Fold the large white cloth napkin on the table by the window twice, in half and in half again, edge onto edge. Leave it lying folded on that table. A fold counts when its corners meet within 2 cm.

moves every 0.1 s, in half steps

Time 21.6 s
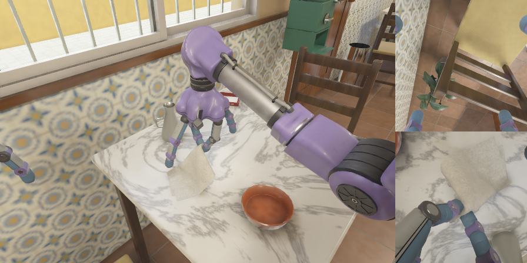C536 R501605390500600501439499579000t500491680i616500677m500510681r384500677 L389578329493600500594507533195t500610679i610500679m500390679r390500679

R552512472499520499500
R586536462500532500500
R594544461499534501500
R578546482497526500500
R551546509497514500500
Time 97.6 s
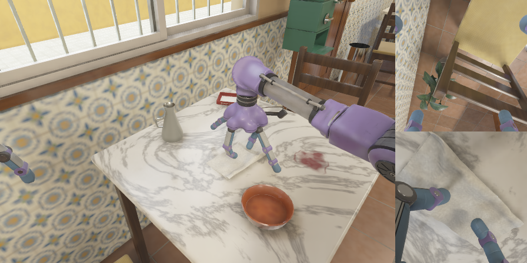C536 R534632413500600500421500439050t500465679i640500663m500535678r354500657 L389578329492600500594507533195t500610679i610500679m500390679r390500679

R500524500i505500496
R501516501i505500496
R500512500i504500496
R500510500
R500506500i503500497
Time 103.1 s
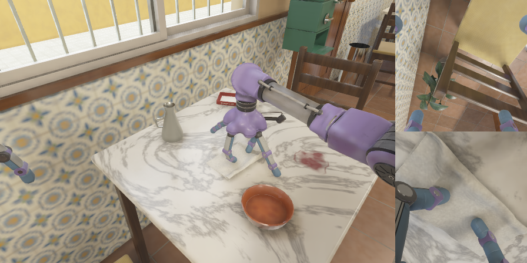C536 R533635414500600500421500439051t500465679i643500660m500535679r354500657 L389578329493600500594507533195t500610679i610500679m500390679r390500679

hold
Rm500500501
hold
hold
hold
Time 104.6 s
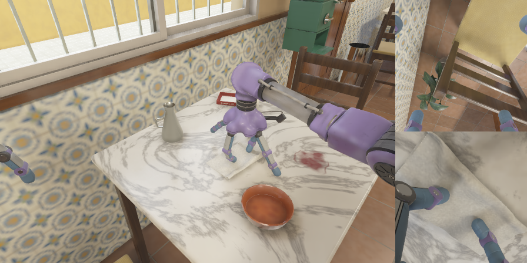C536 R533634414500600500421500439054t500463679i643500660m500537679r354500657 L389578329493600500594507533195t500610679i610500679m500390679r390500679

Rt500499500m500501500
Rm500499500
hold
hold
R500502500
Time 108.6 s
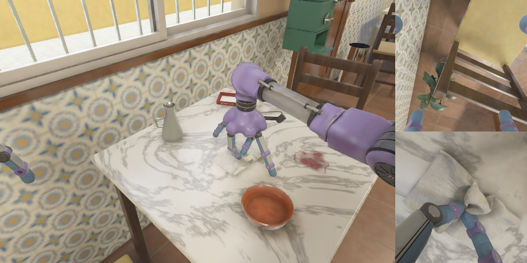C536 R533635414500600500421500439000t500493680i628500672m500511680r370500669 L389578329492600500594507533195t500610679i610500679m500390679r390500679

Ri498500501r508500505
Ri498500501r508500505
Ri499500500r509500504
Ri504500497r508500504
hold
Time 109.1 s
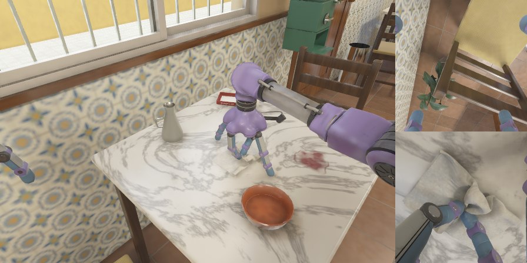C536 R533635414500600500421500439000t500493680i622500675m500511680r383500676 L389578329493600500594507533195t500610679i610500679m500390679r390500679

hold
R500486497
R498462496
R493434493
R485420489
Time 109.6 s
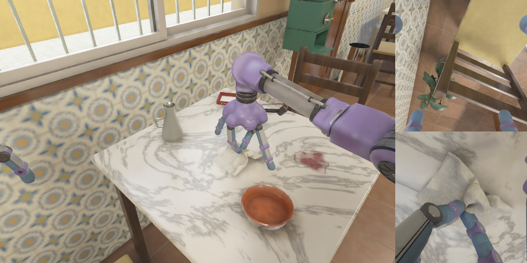C536 R533627413500600500421500439000t500493680i623500675m500511680r384500677 L389578329493600500594507533195t500610679i610500679m500390679r390500679

R469412477
R459412468
R462432471
R478462486
R512506511
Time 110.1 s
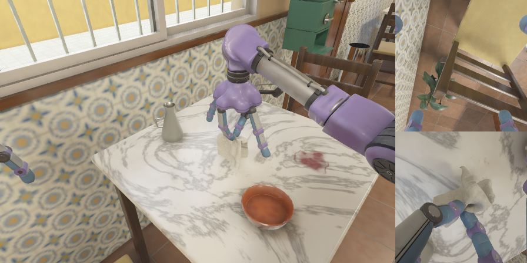C536 R525609407500600501421501439000t500493680i623500675m500511680r384500677 L389578329493600500594507533195t500610679i610500679m500390679r390500679

R546540536
R566556549
R568554553
R568546553
R568542553
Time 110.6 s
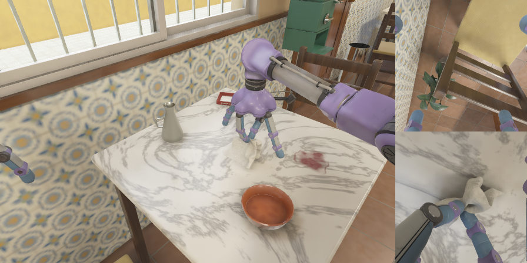C536 R542622420500600499421500439000t500493680i623500675m500511680r384500677 L389578329492600500594507533195t500610679i610500679m500390679r390500679

R568538553
R568534553
R571532556
R568528556
R559522548
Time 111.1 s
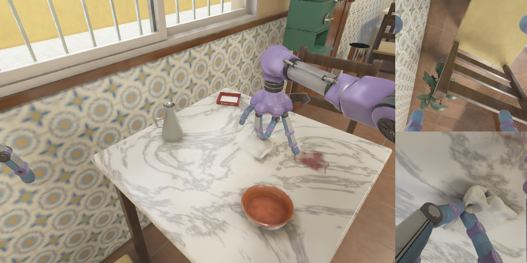C536 R559631434500600499421499439000t500493680i623500675m500511680r384500677 L389578329492600500594507533195t500610679i610500679m500390679r390500679

R546514536
R525508520
R508502510
R500500503
hold
hold
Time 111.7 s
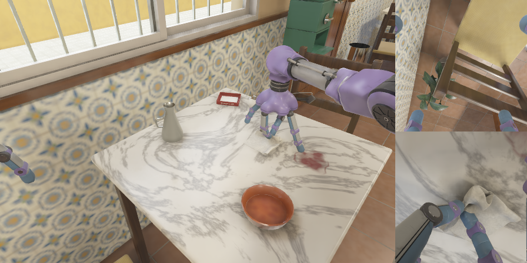C536 R564632437500600500421500439000t500493680i623500675m500511680r384500677 L389578329492600500594507533195t500610679i610500679m500390679r390500679

R490482493
R481462485
R479442481
R487430488
R506420505
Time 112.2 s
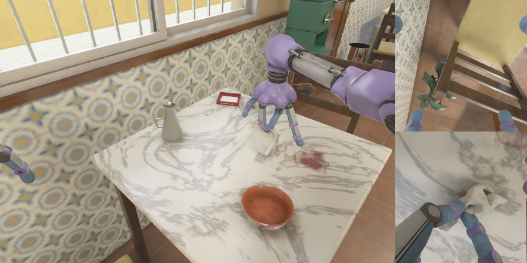C536 R560621434501600501421501439000t500493680i623500675m500511680r384500677 L389578329493600500594507533195t500610679i610500679m500390679r390500679

R524420519
R525442520
R512474508
R481516485
R453546463
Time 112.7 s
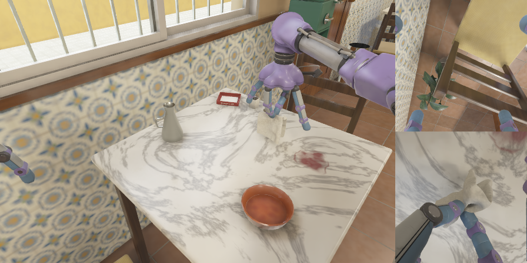C536 R563610436500600500421500439000t500493680i623500675m500511680r384500677 L389578329493600500594507533195t500610679i610500679m500390679r390500679

R438556452
R438550452
R441544452
R439540451
R438536452
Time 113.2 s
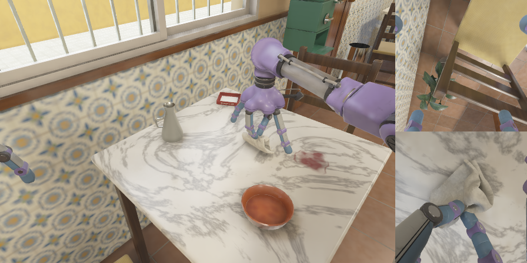C536 R548622425500600500421501439000t500493680i623500675m500511680r384500677 L389578329492600500594507533195t500610679i610500679m500390679r390500679

R438534452499500501500
R437532451
R438530449
R445522456
R459514468
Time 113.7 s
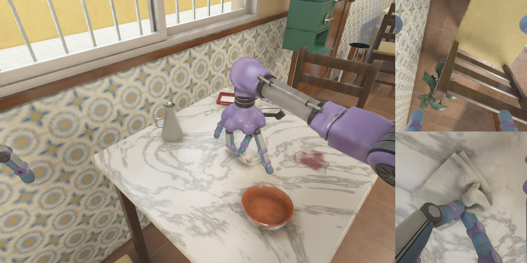C536 R530631411500600500421500439000t500493680i623500675m500511680r384500677 L389578329492600500594507533195t500610679i610500679m500390679r390500679

R478508483
hold
hold
hold
hold
Rt500523484i508500495m500467476r497500499
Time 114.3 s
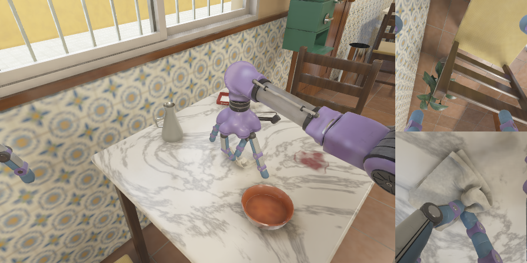C536 R527632409500600500421500439000t500493680i623500675m500511680r384500677 L389578329492600500594507533195t500610679i610500679m500390679r390500679

Rt500502495i509500494m500487488r486500492
Rt500483499i515500489m500513498r483500490
Rt500477499i520500484m500522500r480500487
Rt500478501i519500485m500526503r481500486
Rm500514502r487500490
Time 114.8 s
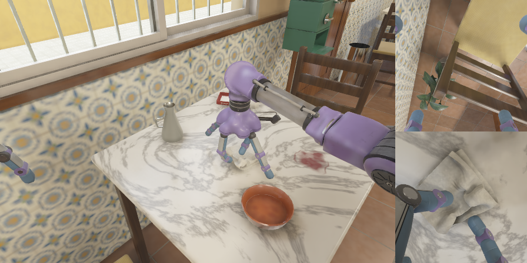C536 R528632409500600500421500439042t500469679i641500662m500531678r358500661 L389578329493600500594507533195t500610679i610500679m500390679r390500679

Rt500496500
hold
hold
hold
R500480500
R500456500
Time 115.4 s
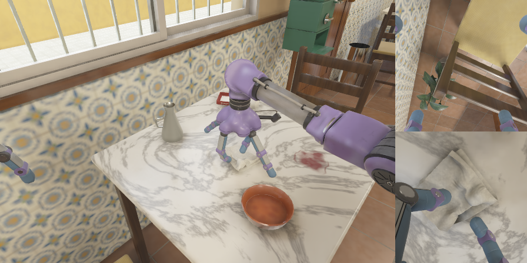C536 R527629409500600500421500439046t500467679i645500659m500533679r354500658 L389578329493600500594507533195t500610679i610500679m500390679r390500679

R500434497
R500422492
R499418477
R497420462
R496424445
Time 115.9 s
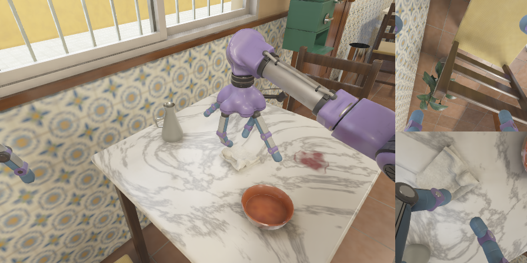C536 R527609403500600501421500439046t500467679i645500659m500533679r354500658 L389578329493600500594507533195t500610679i610500679m500390679r390500679

R494428435
R495442437
R494458446
R496480469
R498494490
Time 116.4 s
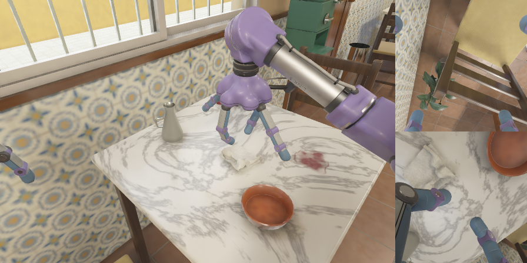C536 R526597390500600501421500439046t500467679i645500659m500533679r354500658 L389578329493600500594507533195t500610679i610500679m500390679r390500679

hold
hold
hold
hold
hold
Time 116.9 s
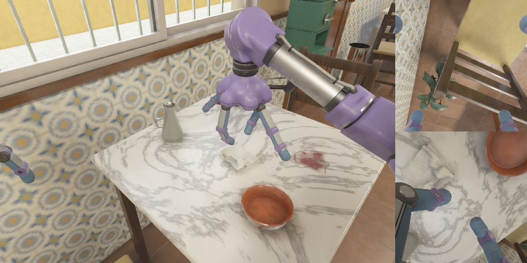C536 R526598390500600500421500439046t500467679i645500659m500533679r354500658 L389578329492600500594507533195t500610679i610500679m500390679r390500679

hold
hold
hold
hold
hold
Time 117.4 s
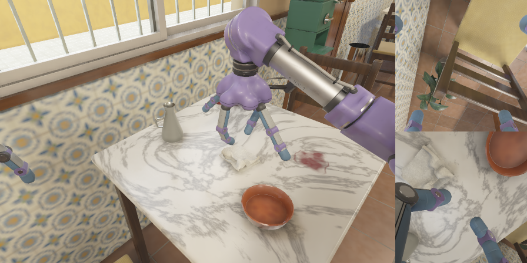C536 R526598390500600500421500439046t500467679i645500659m500533679r354500658 L389578329493600500594507533195t500610679i610500679m500390679r390500679

done
